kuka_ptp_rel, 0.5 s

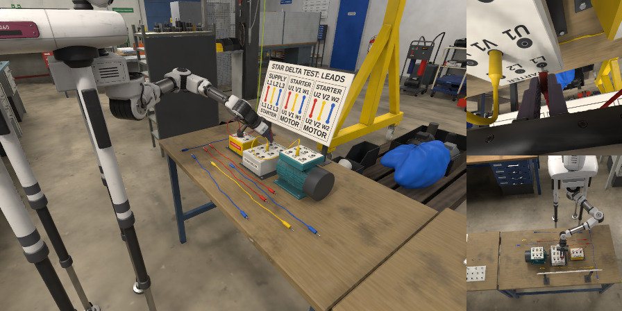R joints -40 95 103 116 -46 -65 -82, 806 -148 116, 66 -9 -74, 14 99 0, 11. Torso joints 682. Base. Camera 57 -961 610, 49 73 -47, 83 -56 -1

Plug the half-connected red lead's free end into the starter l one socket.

PTP_REL {A1 0.41, A2 -0.29, A3 1.51, A4 -0.50, A5 1.17, A6 0.90, A7 -0.92}
GRIP(0.4)
SET_torso({t1 -1.9})
